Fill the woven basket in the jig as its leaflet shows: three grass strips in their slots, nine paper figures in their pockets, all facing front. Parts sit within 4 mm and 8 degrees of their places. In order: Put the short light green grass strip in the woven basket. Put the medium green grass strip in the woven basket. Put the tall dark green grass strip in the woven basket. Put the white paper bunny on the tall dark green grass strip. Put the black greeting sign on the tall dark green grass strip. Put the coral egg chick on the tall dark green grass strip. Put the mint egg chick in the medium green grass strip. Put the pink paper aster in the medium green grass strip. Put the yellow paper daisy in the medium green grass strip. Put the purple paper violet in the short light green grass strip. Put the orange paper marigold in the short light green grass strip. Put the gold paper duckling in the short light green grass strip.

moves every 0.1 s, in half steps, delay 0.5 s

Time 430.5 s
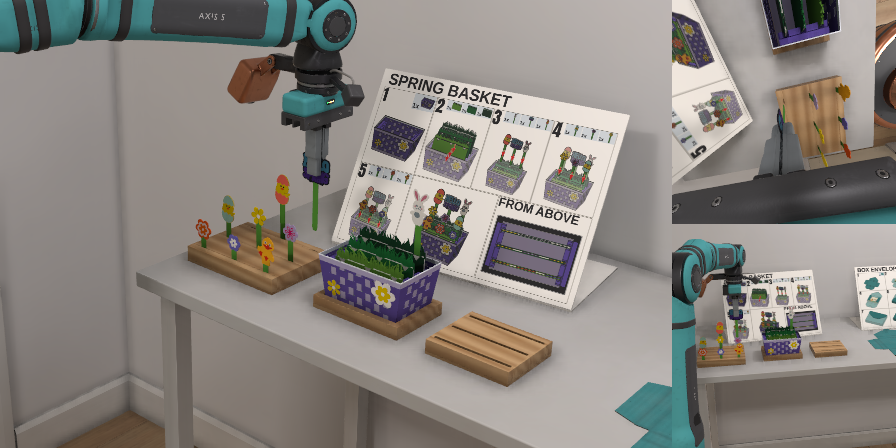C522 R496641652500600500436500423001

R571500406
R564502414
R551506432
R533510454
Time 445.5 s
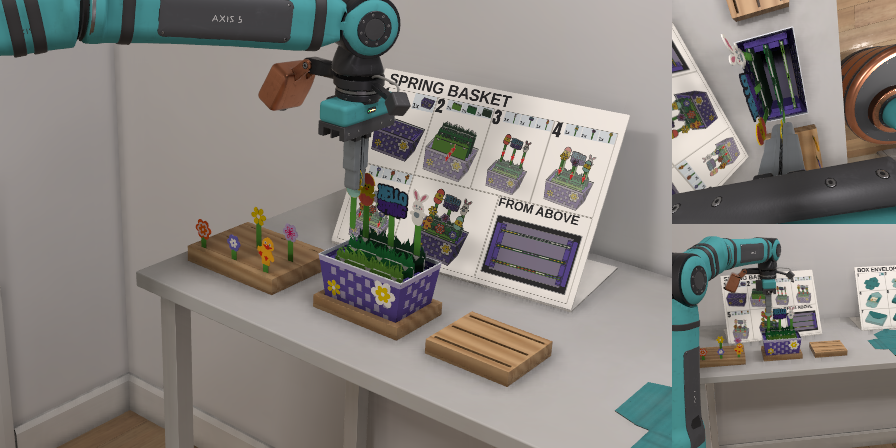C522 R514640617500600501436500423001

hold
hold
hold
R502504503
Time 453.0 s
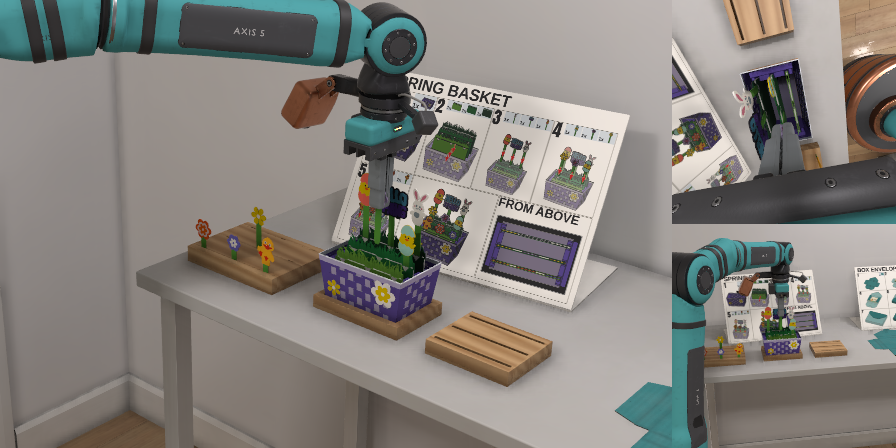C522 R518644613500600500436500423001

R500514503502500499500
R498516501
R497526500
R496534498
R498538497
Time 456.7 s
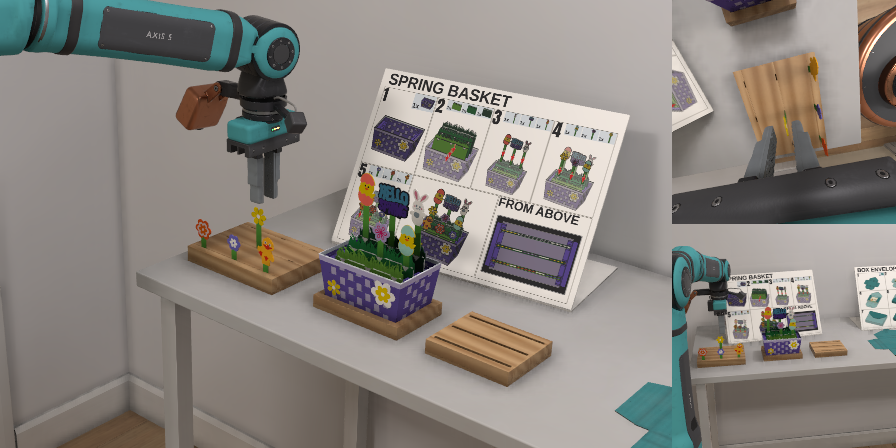C522 R475660652501600500436500423020

hold
R499496498500500500479
hold
hold
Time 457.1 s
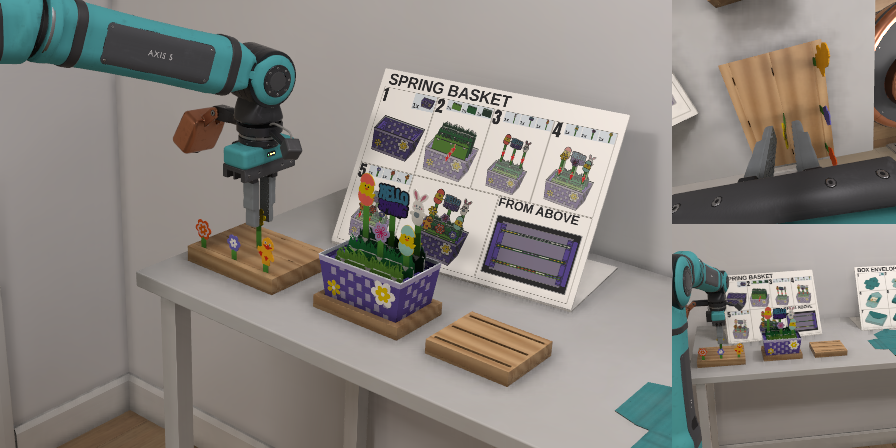C522 R475668652500600500436500423020

hold
R496496498
R496486498
R497470500
R499442498
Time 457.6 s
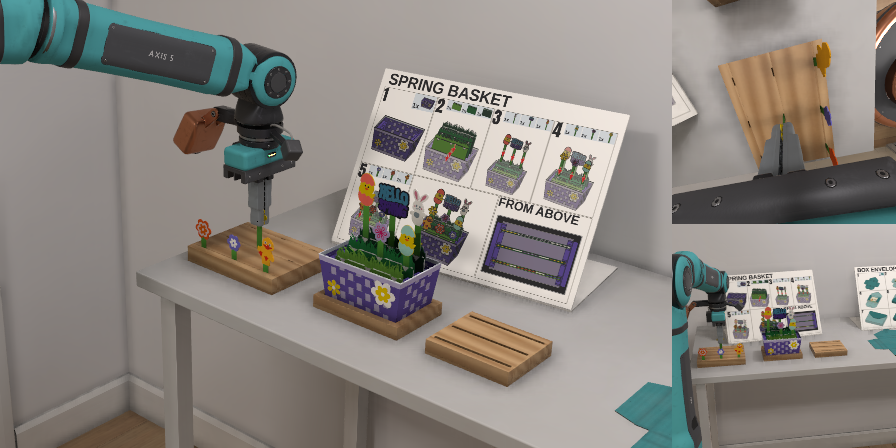C522 R475668652500600500436500423001

R499416498
R502394496
R508386491
R534406468
R560438443
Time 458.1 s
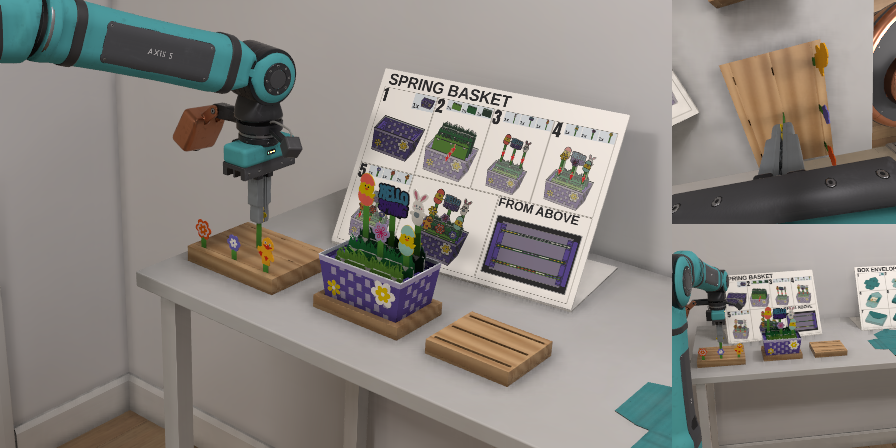C522 R475665652500600500436500423001

R582470423
R590488417
R593498414
R593500414
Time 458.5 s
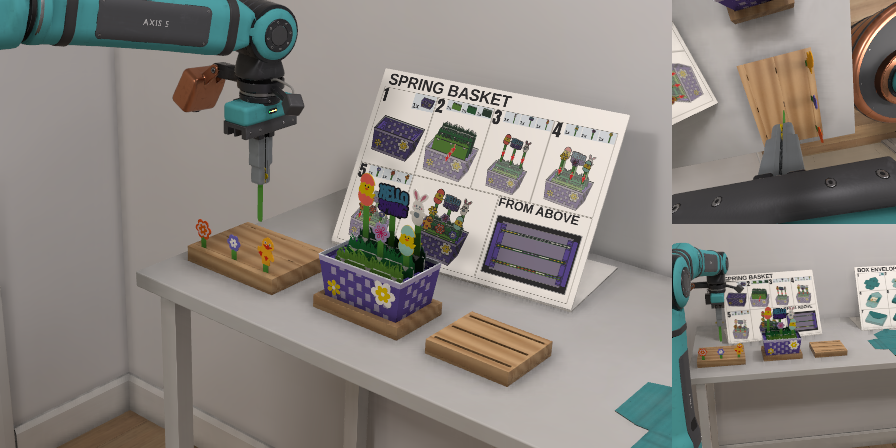C522 R476645651500600500436500423001

R585502420
R575504431
R553508448
R532512467
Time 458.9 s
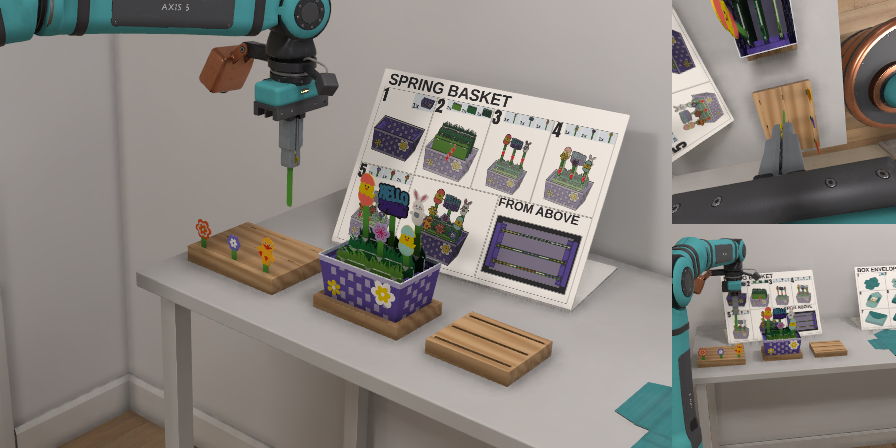C522 R491640637500600500436500423001

R513506485
hold
hold
hold
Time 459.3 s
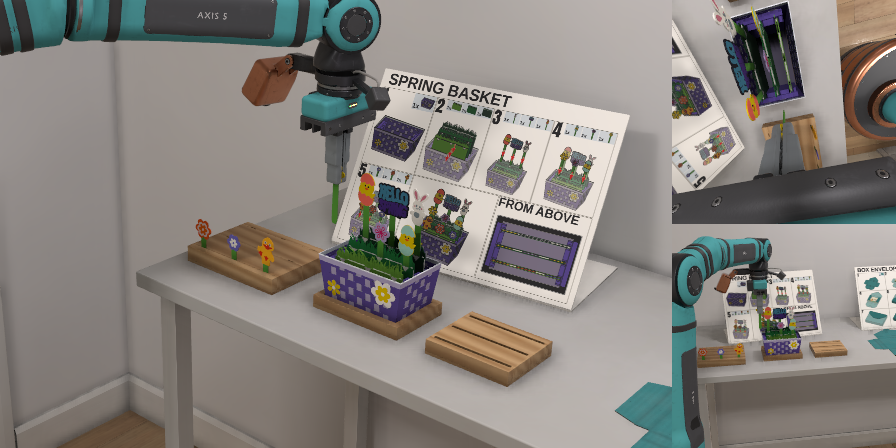C522 R507640623500600500436500423001

R502506503500498497500
R505514506
R506518508502500499500
R504516505
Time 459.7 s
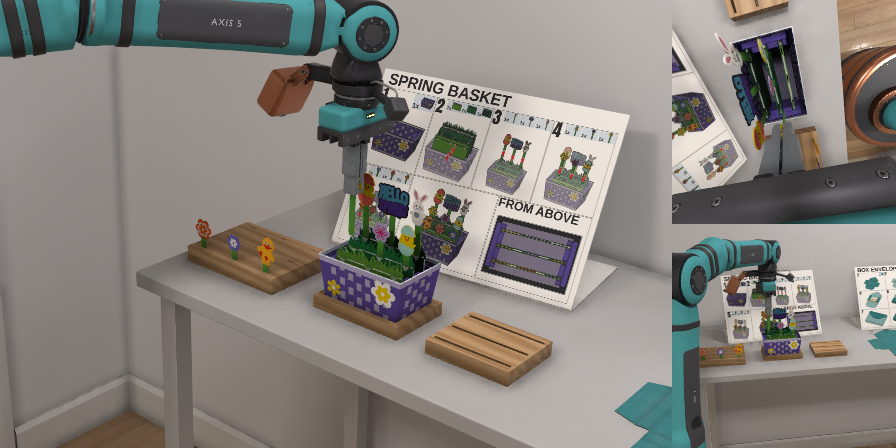C522 R510642620500600500436500423001

R501516502
R497518500
R497526500
R497534500
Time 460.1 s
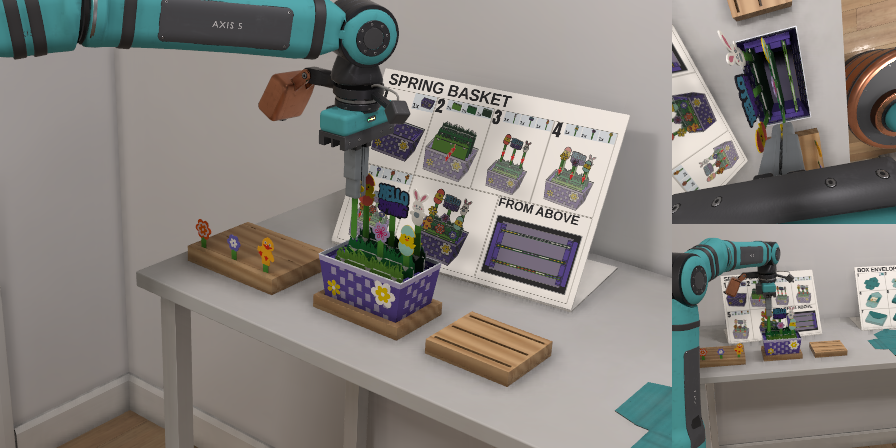C522 R511644622501600500436501423001

R499538498
R498534497
R498520497
R496506498
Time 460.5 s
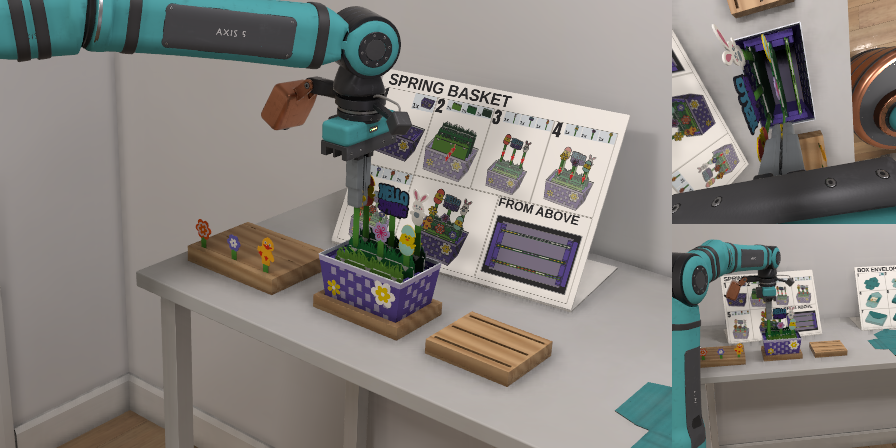C522 R511648622501600500436501423001

hold
hold
hold
hold
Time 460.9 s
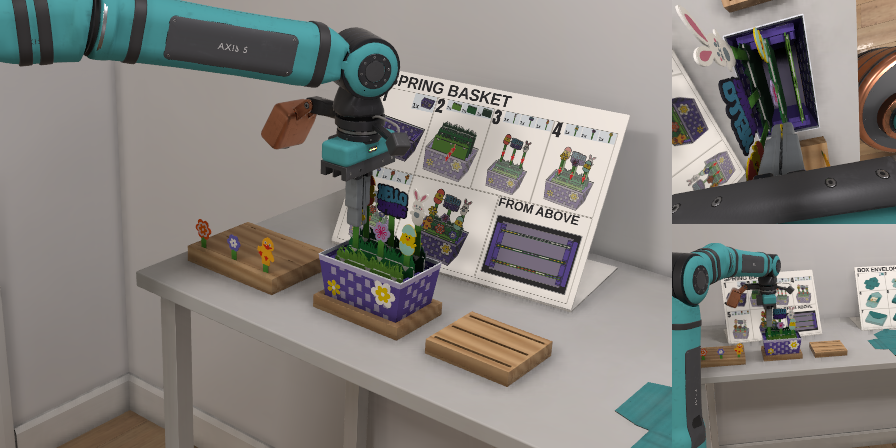C522 R511655622501600500436501423001

R499498498500500500514
R499498498500500500509
hold
hold
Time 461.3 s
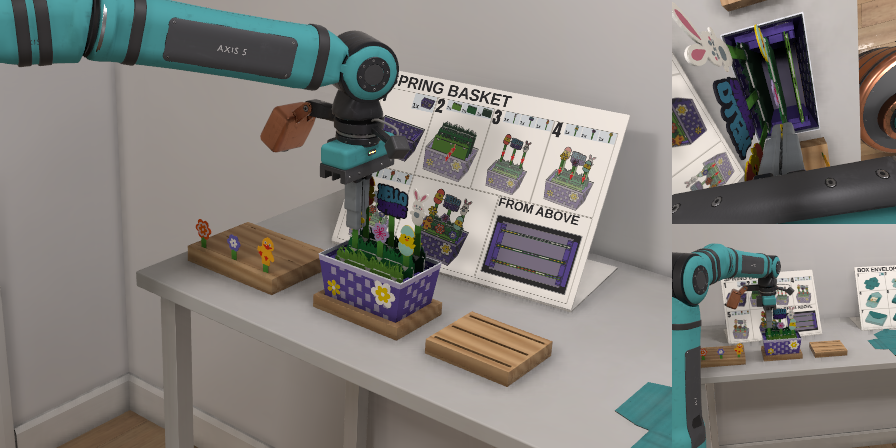C522 R511655622501600500436501423001

R497490500
R497480500
R493462501501500502500
R488444504505500506500
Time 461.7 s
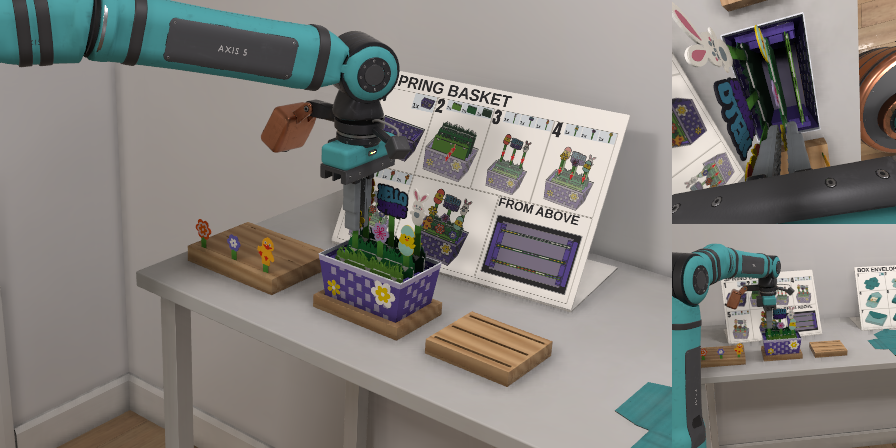C522 R511656622501600500436501423009

R477444510510500513500
R461464518517500522500
R443488527522500528511
R425504534525500531500
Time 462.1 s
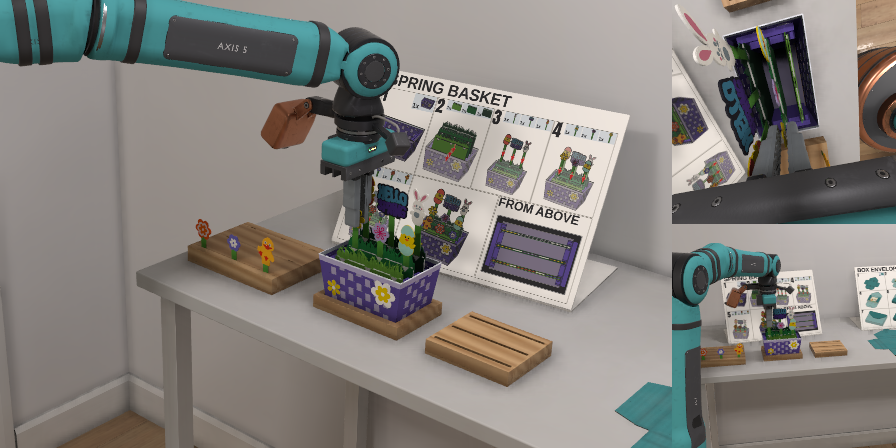C522 R511653622501600501436501423009

R407514540523500530500
R394524543520500525500
R387532543516500520500
R384536543515500516500
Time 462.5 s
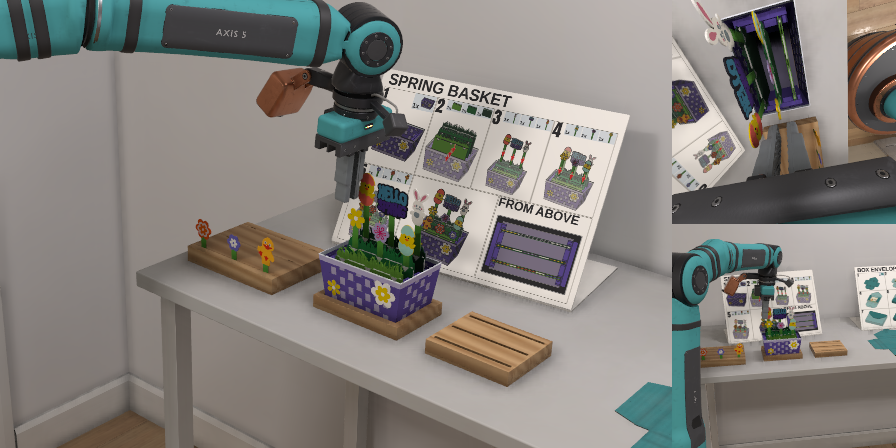C522 R504645625488599510436500423009

R390540541513500513500
R402546537510500513500
R427558527507500509500
R457572513505500506500
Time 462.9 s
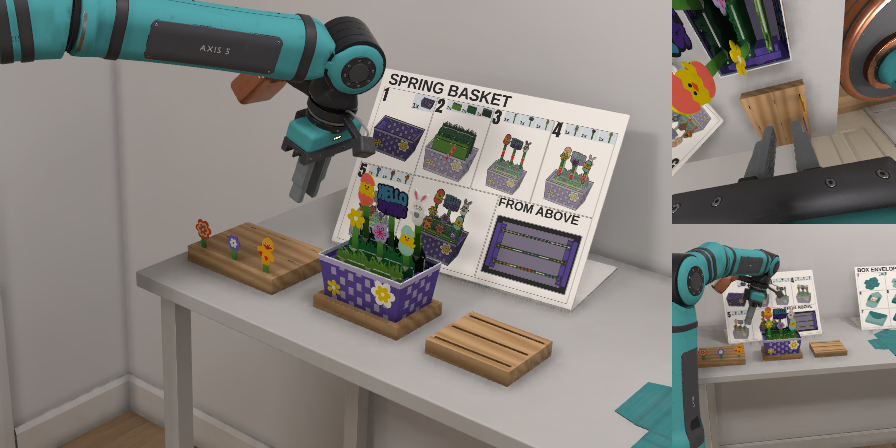C522 R486650633472593523436500423020

R481570505
R493552501
R497530500
hold
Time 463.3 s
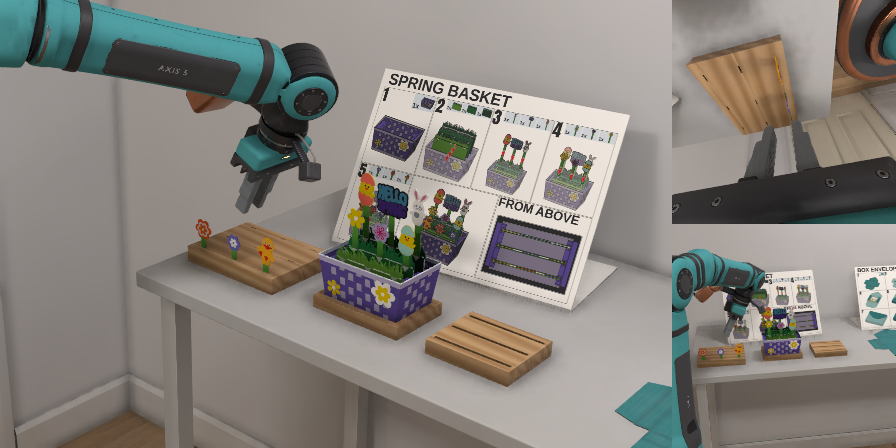C522 R468659641465589529436500423020

hold
hold
R496498498500500500480
hold
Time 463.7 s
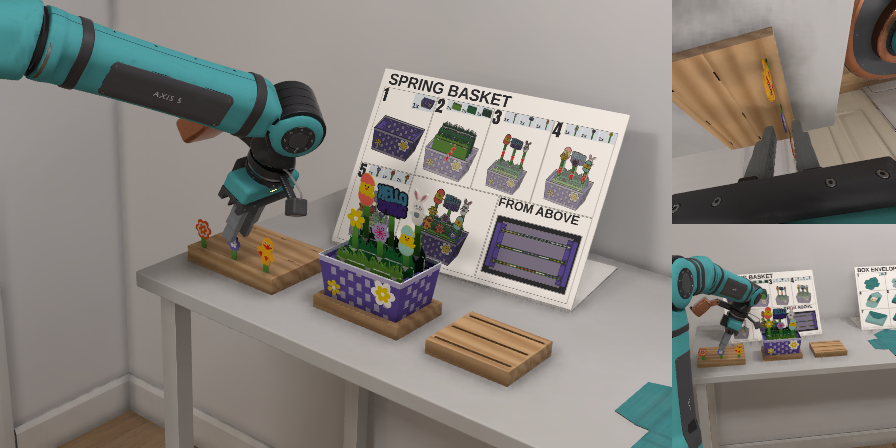C522 R466670641464588530436500423020

hold
hold
R499496498
R499486498
R499472498
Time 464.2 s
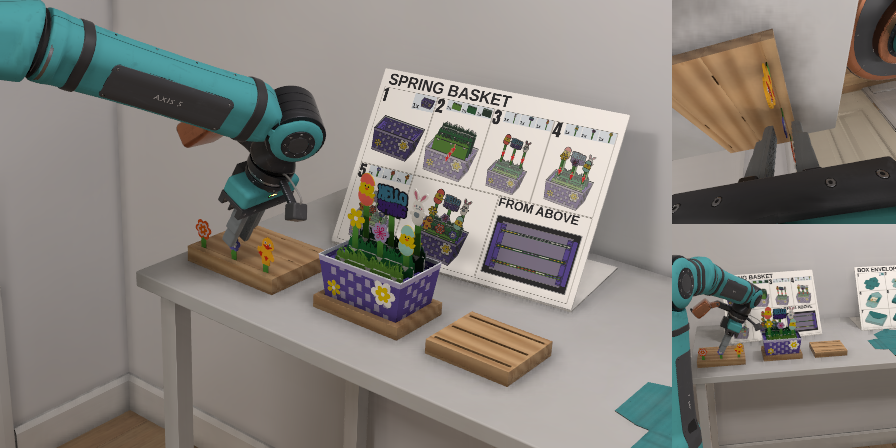C522 R466670641464588530436500423001

R499444498
R499420498
R502398496
R511390489
